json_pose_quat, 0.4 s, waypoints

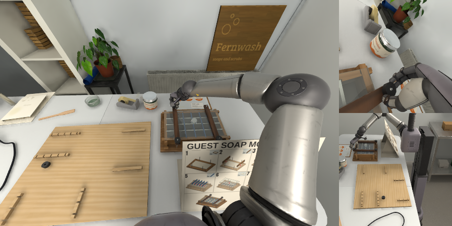R 585 -83 102, 0 0 -100, 93 38 0, 24, tips 13 21 104, 20 58 105, 5 57 106, -8 33 55. Base. Head -6 49. Camera 129 -9 562, 66 -6 -75, -10 -100 0
{"arm": {"position": [0.585, -0.083, 0.102], "rotation": [0.000, 0.557, 0.830, -0.001], "gripper": 0.024, "thumb": [0.013, 0.021, 0.104], "index": [0.020, 0.058, 0.105], "middle": [0.005, 0.057, 0.106], "ring": [-0.008, 0.033, 0.055]}, "base": [0.000, 0.000, 0.000], "head": [-0.098, 0.850]}

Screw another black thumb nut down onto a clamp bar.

{"arm": {"position": [0.584, -0.083, 0.101], "rotation": [0.000, 0.683, 0.730, -0.002], "gripper": 0.006, "thumb": [0.014, 0.038, 0.099], "index": [0.019, 0.050, 0.103], "middle": [0.005, 0.047, 0.102], "ring": [-0.008, 0.033, 0.054]}}
